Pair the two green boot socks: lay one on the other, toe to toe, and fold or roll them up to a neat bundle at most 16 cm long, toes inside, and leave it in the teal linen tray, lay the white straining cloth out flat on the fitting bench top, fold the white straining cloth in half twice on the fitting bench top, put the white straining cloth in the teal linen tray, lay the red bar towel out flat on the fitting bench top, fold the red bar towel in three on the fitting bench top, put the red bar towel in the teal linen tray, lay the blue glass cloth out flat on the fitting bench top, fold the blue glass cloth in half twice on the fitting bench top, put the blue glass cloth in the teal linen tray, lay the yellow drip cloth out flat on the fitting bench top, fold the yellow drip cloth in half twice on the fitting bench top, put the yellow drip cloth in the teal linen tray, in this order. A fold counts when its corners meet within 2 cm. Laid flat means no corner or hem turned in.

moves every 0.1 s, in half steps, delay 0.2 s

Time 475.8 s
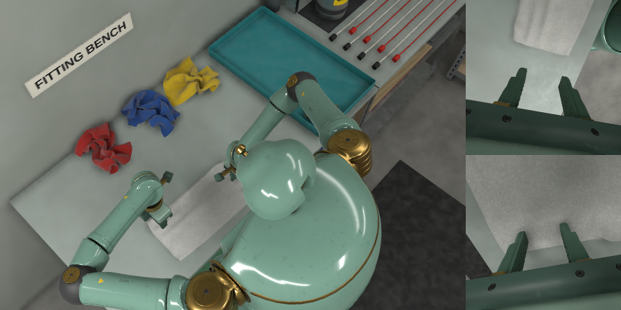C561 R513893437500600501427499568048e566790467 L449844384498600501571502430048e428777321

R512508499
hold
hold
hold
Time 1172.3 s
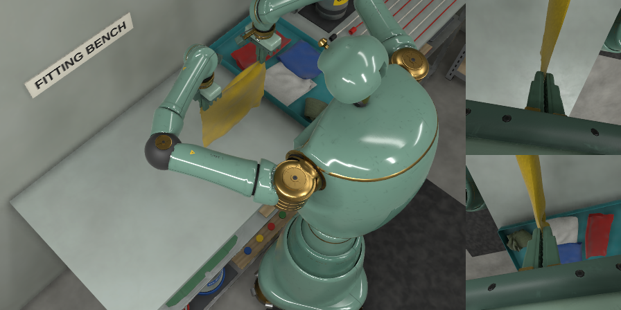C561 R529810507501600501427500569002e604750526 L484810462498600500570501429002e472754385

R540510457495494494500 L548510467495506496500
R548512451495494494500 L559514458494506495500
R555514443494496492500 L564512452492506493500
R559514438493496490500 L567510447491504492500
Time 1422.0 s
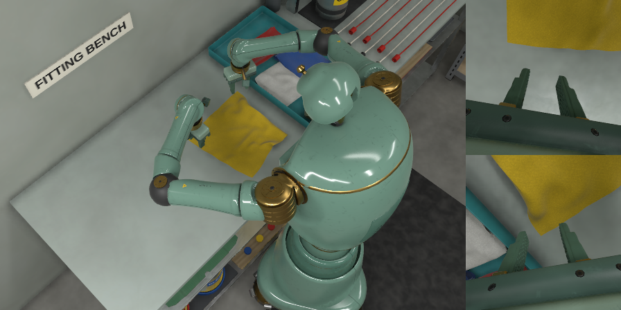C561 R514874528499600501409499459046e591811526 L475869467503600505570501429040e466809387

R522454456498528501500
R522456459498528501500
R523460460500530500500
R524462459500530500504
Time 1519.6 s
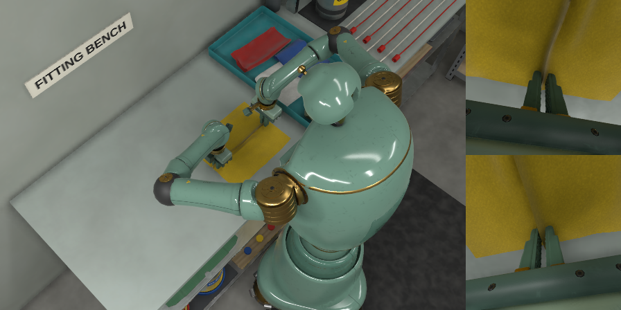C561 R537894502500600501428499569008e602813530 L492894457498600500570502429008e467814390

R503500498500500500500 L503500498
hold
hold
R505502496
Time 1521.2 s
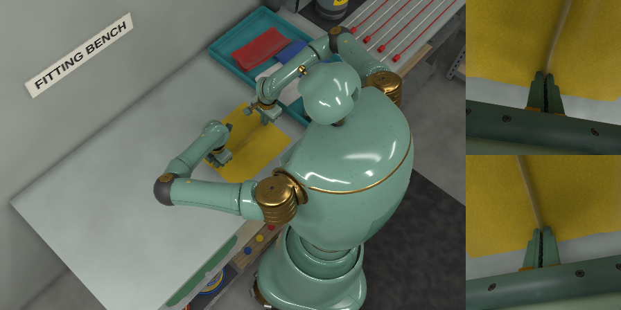C561 R537894502500600501428499569002e603813530 L492894457498600500570502429002e467814390

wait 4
R505496496 L505496496
R505484496 L505484496
R504470495502498499500 L505468496
R505460494500498497500 L506456495498500501500
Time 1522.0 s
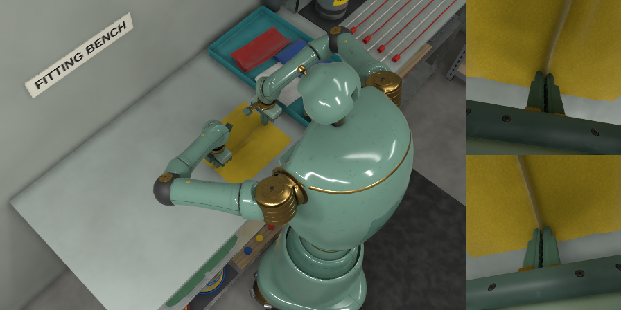C561 R537893502500600501428500569002e603813530 L492893457498600500570501429002e467813389

R506452495 L506448495497500500500
R506444495498500497500 L506444498496500498500
R505442494 L506442495
R502442493499500496500 L507442492496500498500
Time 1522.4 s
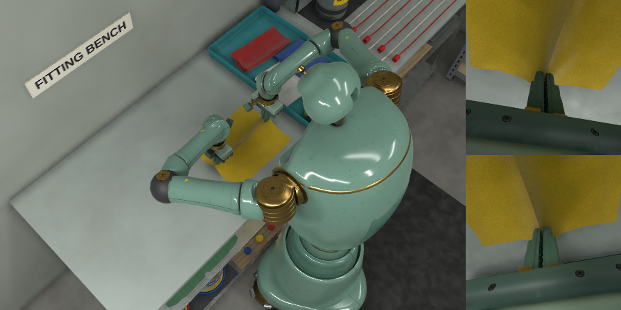C561 R537885501501600500427500569002e603807532 L492884457498600500571501429002e466808389

R503440490498500494500 L507440490495500496500
R507438490496500495500 L509438488495500496500
R512436489496500495500 L512436489495500496500
R513436488495500494500 L513436488494500495500
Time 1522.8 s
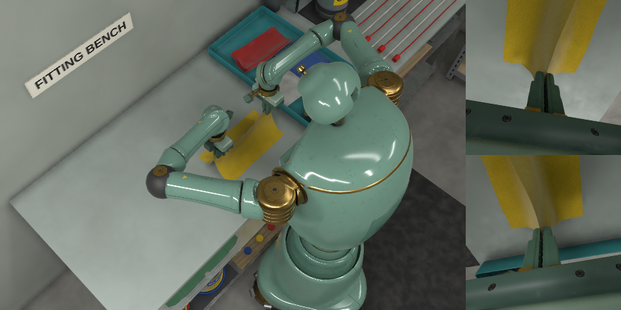C561 R538872500503600498427503569002e603799533 L493871456500600497570498429002e464799388

R515440484495500494500 L515440486494500495500
R517448480495500494500 L518448484494500495500
R522466476494500492500 L526466481492500493500
R527482472491500492500 L530482477491500492500
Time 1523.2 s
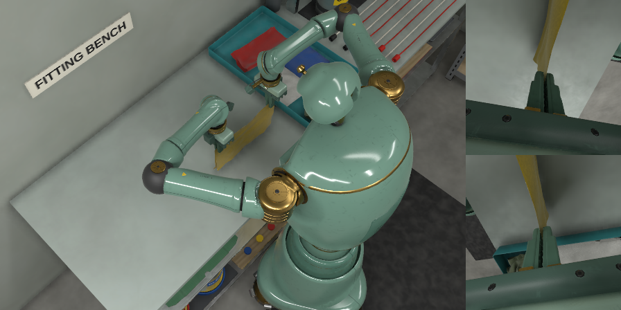C561 R540858498506600495428508568002e604790533 L495858453504600494570493429002e464790387

R535492466490500490500 L536494471490500490500
R540494460490500490500 L541498464490500490500
R543498458492500489500 L544498459491500492500
R542500459493500490500 L544496459491500492500
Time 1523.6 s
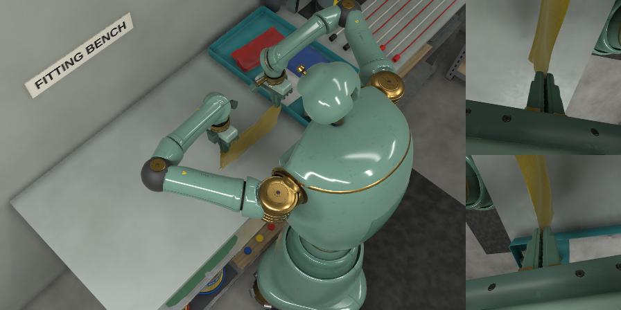C561 R546853493512599489428517568002e606786533 L500853448510599488570484430002e464786387

R535500464492500493500 L538498467492500493500
R526500471494500495500 L531500474494500495500
R514500482 L519500486
R506500491
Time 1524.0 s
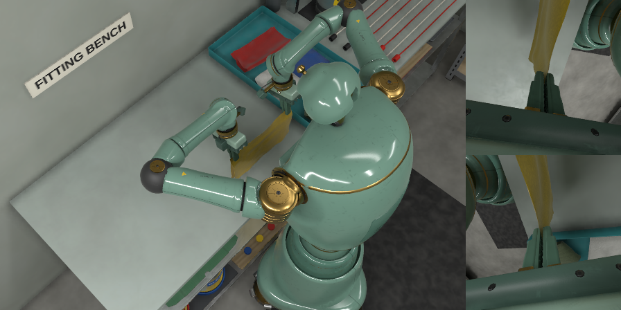C561 R554852485518597483430525566002e607786534 L508852440516597482568476431002e464786385

hold
hold
hold
hold
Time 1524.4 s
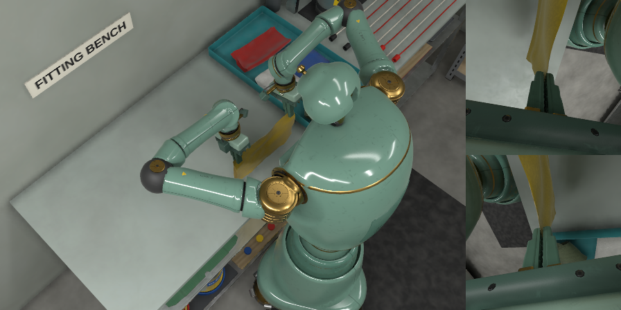C561 R556852483520596482430527566002e607786534 L510852438517597480568474432002e464786385

L507502500
hold
hold
hold
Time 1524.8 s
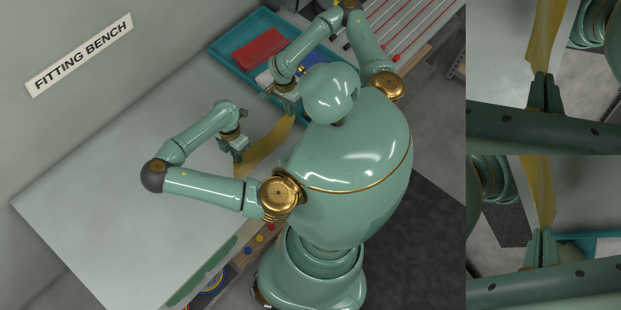C561 R556852483520596482430527566002e607786534 L510852439517597480568474432002e464786386

hold
hold
hold
hold
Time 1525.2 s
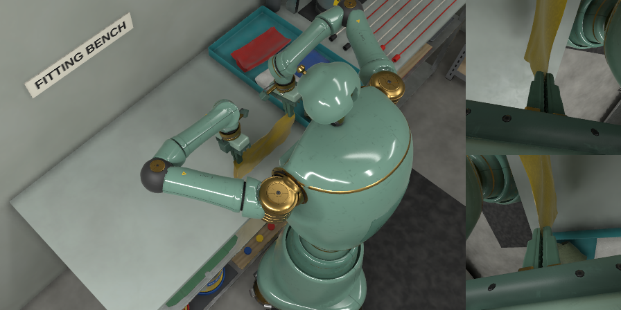C561 R556852483520596482430527566002e607786534 L511852439517597480568474432002e464786386

hold
hold
R510500490498500497500 L511500492498500497500
R520500480495500494500 L521500482496500495500
R530500470494500492500 L533502470494500492500
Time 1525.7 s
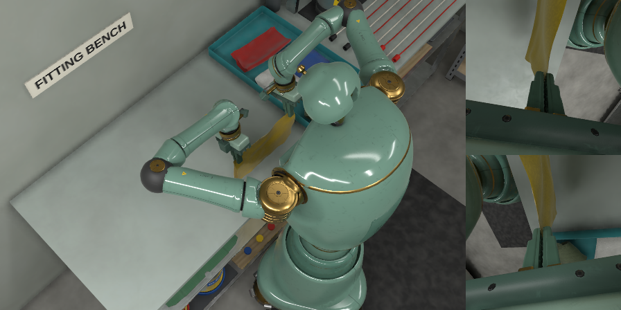C561 R556852483520596482430527566002e607786534 L511852439517597480568474432002e464786386

R537502460492500489500 L541504462490502490500
R541504454489502488500 L543506458489502488500
R544504452488502487500 L548508457488500487500
R547506452488500487500 L552510456488500487500
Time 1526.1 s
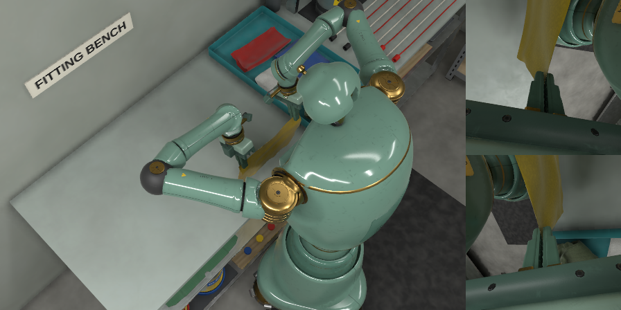C561 R561852478525594477432534565002e607786534 L516852433522594476566467433002e463787385

R548508451488500487500 L554510455488500487500
R550514447490500487500 L555512453489500488500
R550520447493500490500 L557518452491500492500
R544528455495500494500 L547526460494500495500
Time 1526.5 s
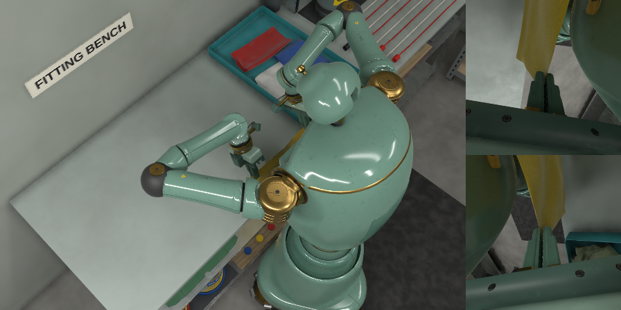C561 R571852469534589468436546561002e607789534 L526854423531589468562455436002e463790385

R532538466496500495500 L534536469495500496500
R519554478 L520552483
R508564487 L507564492
R505564494 L502566499
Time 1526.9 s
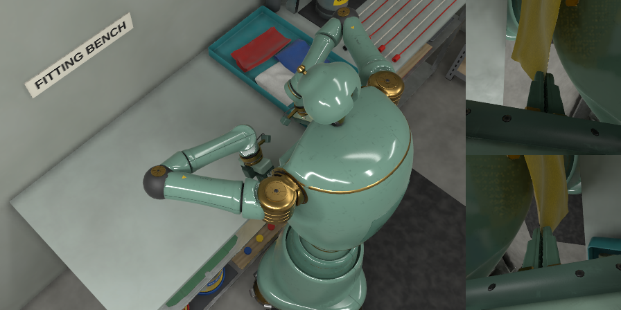C561 R580858460539585464439553559002e605796533 L535859415536586463559448438002e464797386

R502560499 L501562502
R490550510 L492550513
R476538521 L481538524
R462532536 L465528536
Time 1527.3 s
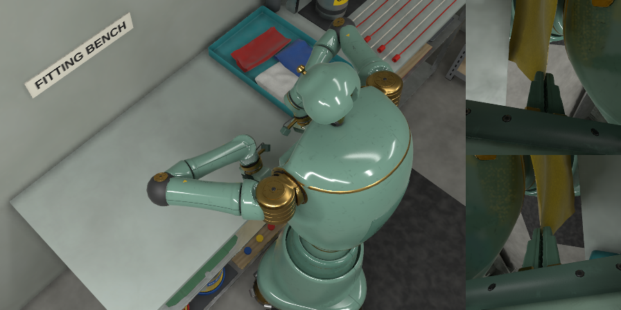C561 R580870459539585464439553558002e605806532 L535872415537585463559448439002e465807386

R454528545 L454524542
R453526548502500503500 L452520543504500505500
R455526546506500505500 L456520541505500506500
R458522544509500508500 L456520541507500510500
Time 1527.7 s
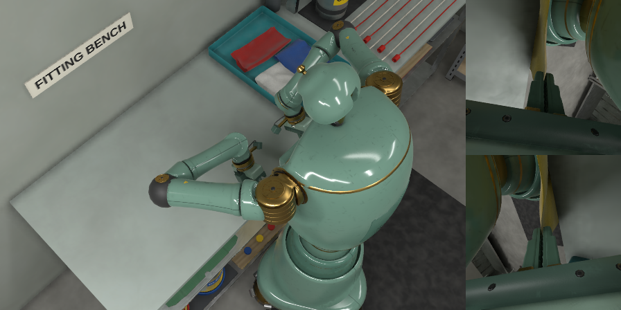C561 R572877466539585464439553559002e605808532 L528878422537585463559448439002e465809386

R457518542510500510500 L456520541508500511500
R457516542513500510500 L455518544511500512500
R457516542512500509500 L456516545510500510500
R458514541510500510500 L457516542508500511500
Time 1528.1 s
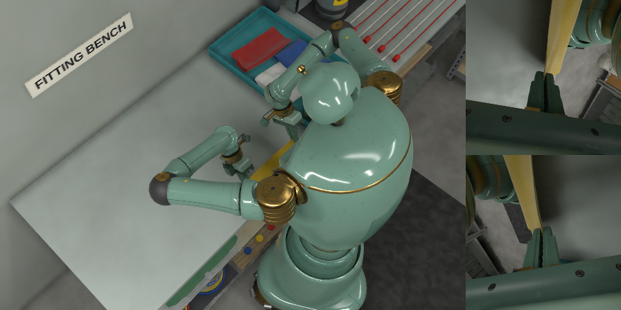C561 R562882477535588467436548561002e604808532 L517882432532589467562454436002e466808387

R459514538510500510500 L456516541508500511500
R462514539509500508500 L458514541507500510500
R460514540506500505500 L460514540506500508500
R462512539505500504500 L465514536504502505500
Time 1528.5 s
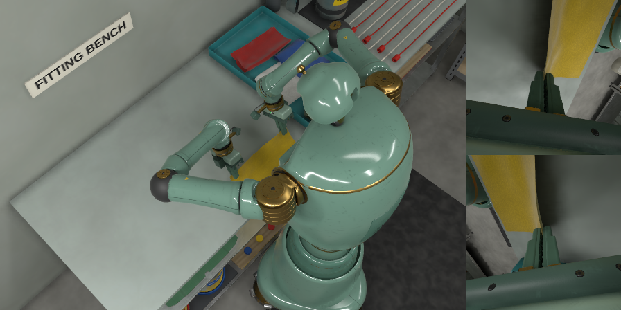C561 R553884486529592474434539564002e602808531 L507885442526593473565462434002e466808390

R462508536504498502500 L466512535504502502500
R461510534502496503500 L468510537504502502500
R459512536 L466512535502502503500
R462512533502496503500 L470512537502504503500
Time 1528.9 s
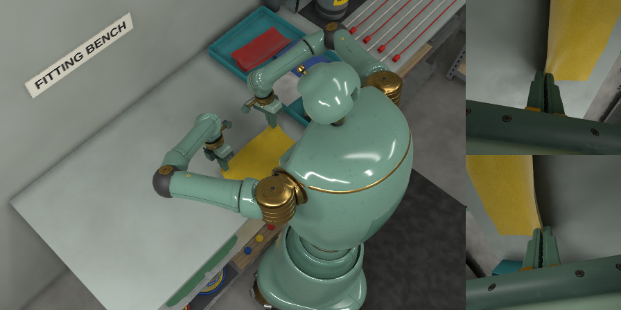C561 R543887495526594476432535564002e598808530 L499887451523594475565466432002e467809394

R465512526504496505500 L476508538504506502500
R468508517501494504500 L481504534
R472504509501492504500 L489504528504508502500
R480502500 L501502524
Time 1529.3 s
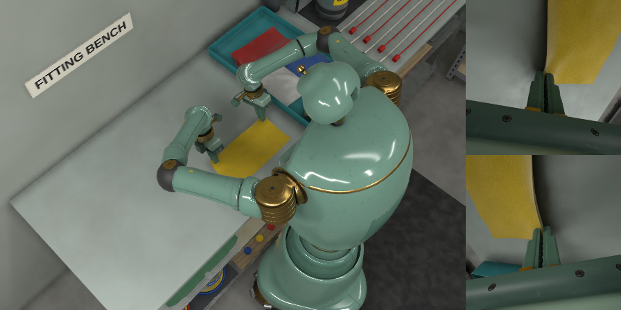C561 R534889504525594478431533565002e593810527 L490890460522595476565468431002e470811399

R489500488500490503500 L513500518504510499500
R497496480
L532494496503512498500
hold
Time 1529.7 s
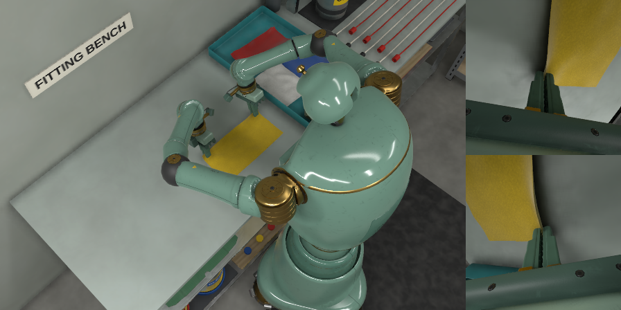C561 R528891510524595479431532565002e589811525 L483891466521595478566470431002e473812404

R508494464
hold
R508494464497488502515 L539494496502512496514
R505494466498488504507 L538494497504512499507
R502494469500488507519 L536494498507512502519
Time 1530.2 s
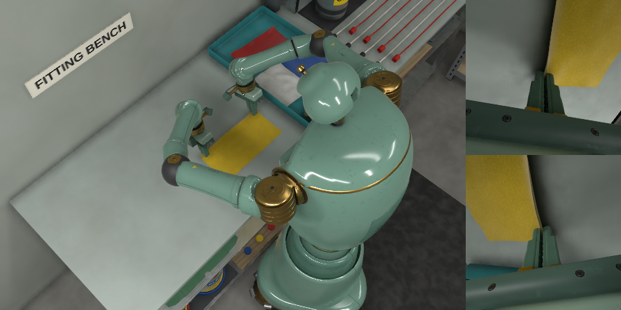C561 R527891511523595479431531566002e588811525 L482891467521595478567470432002e472812404

R500492473504490509500 L530492500508512507500
R498490477507490512526 L525492504510510507511
R497492480507490512500 L522492506512510509500
R496494481508490511529 L520494507512510509503
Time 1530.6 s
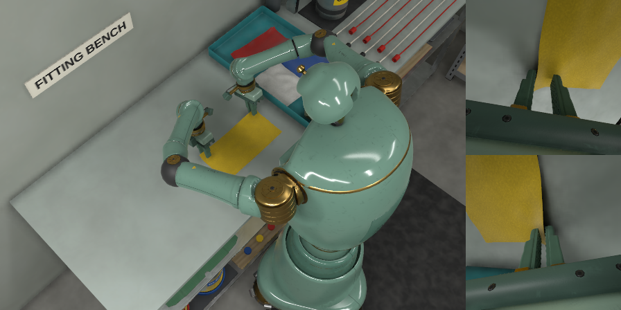C561 R526891512520596482430527567008e589811525 L481891467517597481568475431023e472812403

R493492480508490511500 L520492507510510507500
R494492482506492511507 L520490507509508506500
R494494482504492509500 L520490507509508506500
R496494481503492508500 L522492506506508505500
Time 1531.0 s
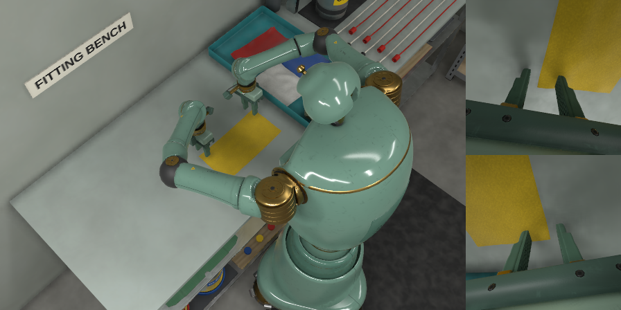C561 R524890514512599489428516568037e591810526 L479891470510599488569485429038e471811402

R496494478502492506500 L521494504505510504500
R499494478502492506500 L523494500504510502505
L526494498
L529494496502508499497
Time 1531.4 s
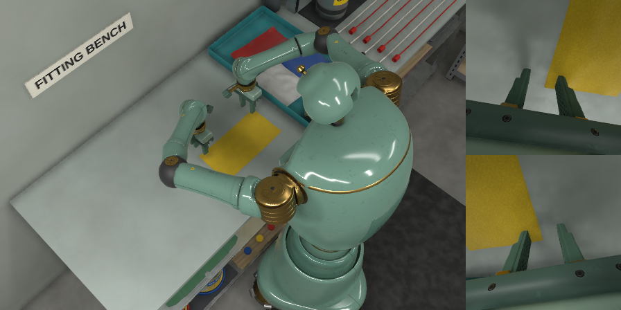C561 R521890516507600493428510569039e591810527 L477890472505600492570491429038e471810402

hold
hold
hold
hold
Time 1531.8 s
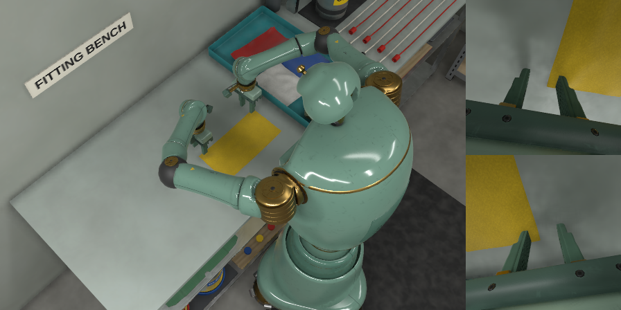C561 R521890517506600494428508569039e592810527 L476890472504600493570492429040e471810401

R507482472500492500505 L530484497503510498500
R508468474500492500506 L528470497504510499506
R510456473501492502500 L526452495
R513448470501492502505 L530440493503508500510
R519442468 L533434488
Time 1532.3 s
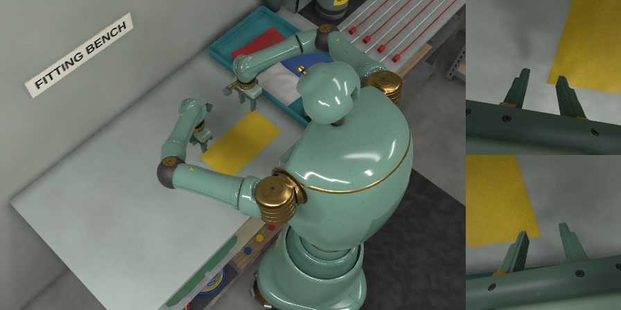C561 R521886517506600495428508569045e592808528 L476887472503600494570494429040e470809400

R526438465498494501504 L536432481502508499515
R537440460500494500500 L544434472500506500500
R546442455500494500504 L552438463500504500503
R548448454499496498500 L553448457
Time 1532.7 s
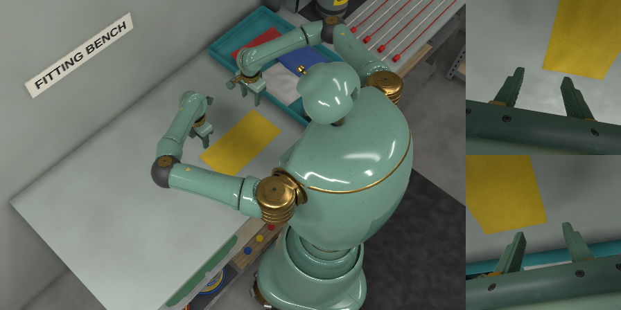C561 R525874515505600496428506569054e596801530 L477873470503600496570495429055e467801397

R545456456 L552458456
R537468462 L544472462499504498500
R528478471 L534482469
R517490480499498498500 L523492480497502500500
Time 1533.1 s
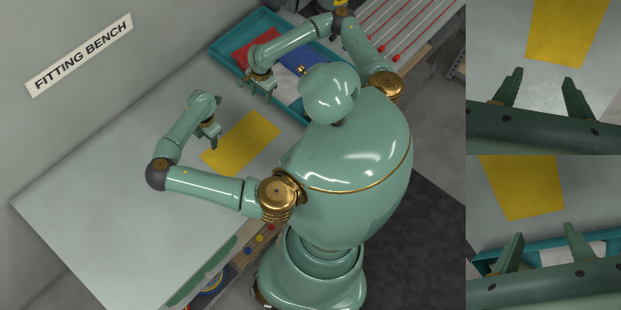C561 R533864509505600497428506569058e602794533 L485863462502600497570496429058e465794391

R509498488500500500505 L513498490498502501505
hold
R504500495500498500497 L508500497500502500497
hold
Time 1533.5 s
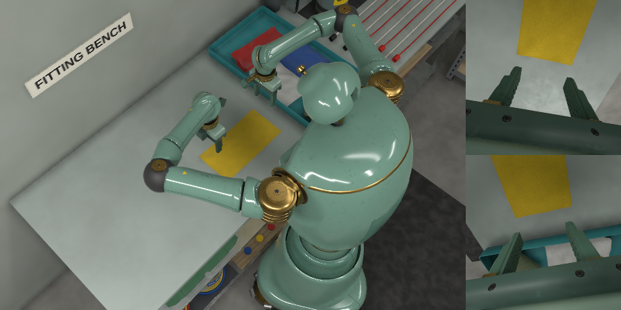C561 R536862506505600496428506569063e604792533 L488861459502600496570496429063e464792389

hold
R504500495502500499500
hold
hold
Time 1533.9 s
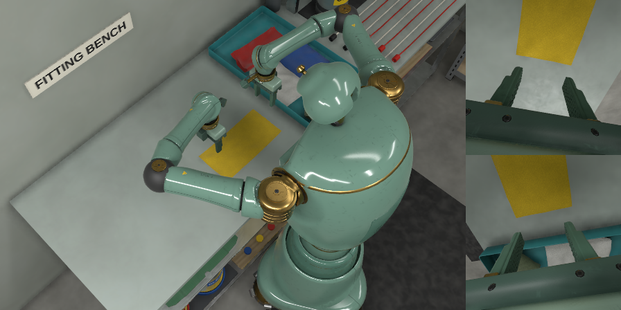C561 R536862506505600496427506569060e604792533 L488861459503600496570495428060e464792389

hold
hold
L503500498
L503500498500500500500
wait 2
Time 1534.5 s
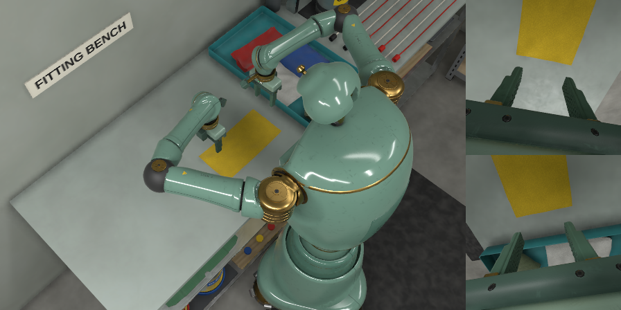C561 R536861506506600497428506569060e604792533 L488861459503600496570495428060e464792389

R495502496500494500500 L512502496501494502500
R486504498500488503500 L518506491501488502504
R480506500500480503500 L529510488501482502500
R476506501500474503504 L539512486501476502500
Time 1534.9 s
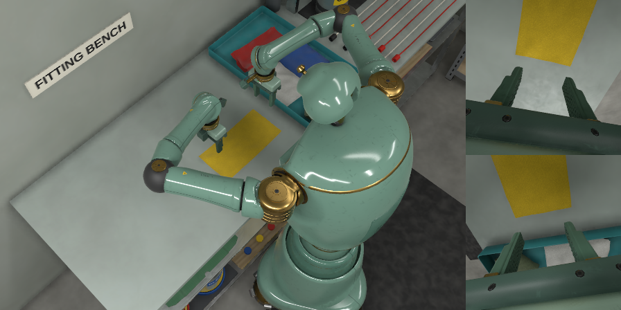C561 R535862506506600496426507567060e603792533 L489861459502600496572496431060e464792389

R469510498499470506500 L542512486502470503500
R465514496498466507500 L543514488502466503500e507510530
R466514495499464506497e445534477 L544516489502466503500
R468512494499466506500 L544516492502468503503
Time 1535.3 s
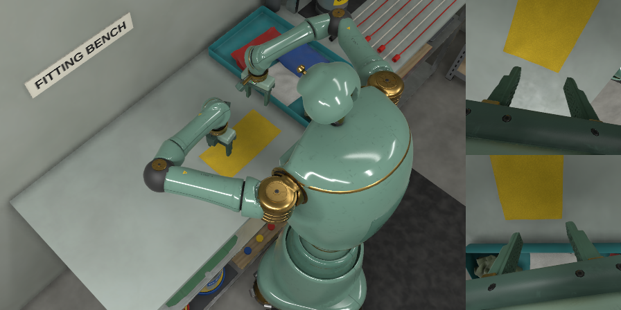C561 R528864507503600496414505551064e600795532 L496864456502600498584498446064e464792389

R472510489500466507500 L542514496502468503500
R475512484499464506500 L540516500503466500497
R476512481499464506500 L534514505504466502500
R476510475496464505503 L534514509502466503500
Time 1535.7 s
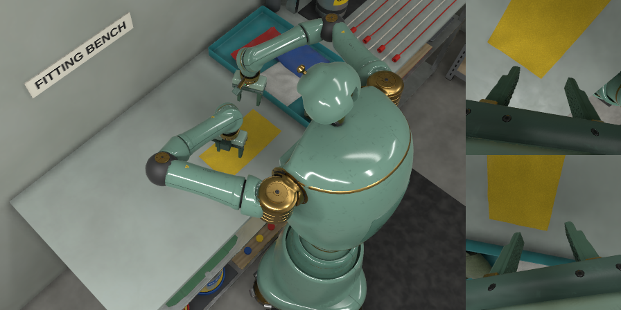C561 R521867507501600496404502528061e594798530 L504867455500600501595500469067e465791393

R478510471495464504500 L536514511501466502500
R479510466497462502500 L535514514503466500500
R481510462497460502500 L534514515503468500500
R482510459497460502500 L532514516503468500503
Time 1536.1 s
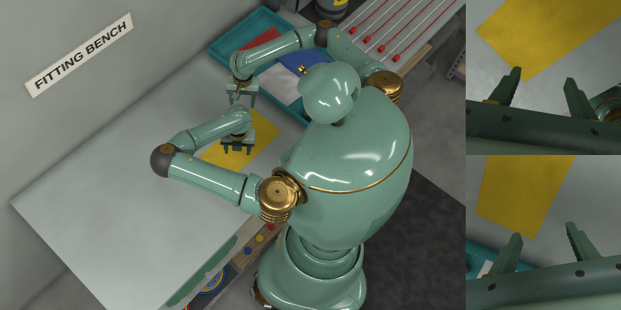C561 R515869505500600493400500503064e589802527 L511870457498600502600502494063e468791400

R483510458496462501500 L532516519504466502500
R486510455496462501503 L530516520504466502500
R488510454496460501500 L528516517503466500500
R489510456497460502500 L526516515503466500500
